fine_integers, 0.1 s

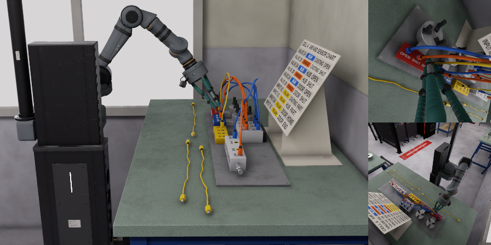R 202 -572 932, -12 -56 -82, -13 -81 57, 19. Base. Camera -1739 -400 1444, 96 -1 -29, -2 -100 -1
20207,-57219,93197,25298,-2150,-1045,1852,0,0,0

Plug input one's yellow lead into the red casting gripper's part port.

20199,-56986,92657,25410,-2174,-1060,0,-17,-4,0
